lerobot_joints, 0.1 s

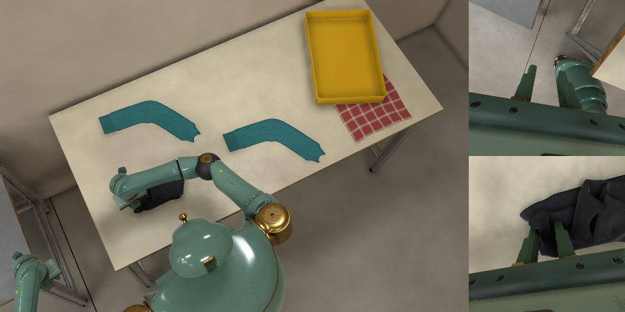R joints 81 1 -88 70 105 -107 110, 498 33 815, -1 -6 -100, -10 -99 6, 25. L joints 88 83 -74 120 129 -115 75, 395 401 963, 0 0 -100, 1 -100 0, 33. Torso joints 279. Base. Camera -117 131 2679, 27 -25 -93, -61 -79 3
{"right_j1.pos": 80.8, "right_j2.pos": 0.5, "right_j3.pos": -88.1, "right_j4.pos": 70.3, "right_j5.pos": 104.8, "right_j6.pos": -107.1, "right_j7.pos": 110.3, "right_grip.pos": 23, "left_j1.pos": 87.8, "left_j2.pos": 83.3, "left_j3.pos": -74.3, "left_j4.pos": 120.1, "left_j5.pos": 128.6, "left_j6.pos": -115.0, "left_j7.pos": 75.1, "left_grip.pos": 30, "t1.pos": 279.3, "forward.pos": 0.0, "left.pos": 0.0, "turn_left.pos": 0.0}

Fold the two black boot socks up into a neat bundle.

{"right_j1.pos": 80.4, "right_j2.pos": 2.4, "right_j3.pos": -88.3, "right_j4.pos": 72.3, "right_j5.pos": 104.5, "right_j6.pos": -106.8, "right_j7.pos": 110.3, "right_grip.pos": 18, "left_j1.pos": 87.9, "left_j2.pos": 83.1, "left_j3.pos": -74.3, "left_j4.pos": 119.9, "left_j5.pos": 128.7, "left_j6.pos": -115.1, "left_j7.pos": 75.1, "left_grip.pos": 30, "t1.pos": 279.0, "forward.pos": -0.1, "left.pos": 0.1, "turn_left.pos": 0.0}
